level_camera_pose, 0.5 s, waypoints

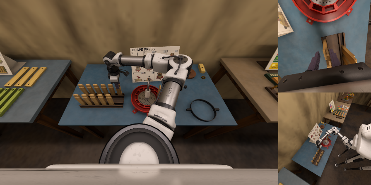R -158 556 466, 0 100 0, 0 0 -100, 32. Base. Head 0 54. Camera 1465, 0 81 58, 100 0 0
R461639366500600500500500400032 B500500500 E500500

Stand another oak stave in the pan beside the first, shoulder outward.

R460639366500600500500500400000
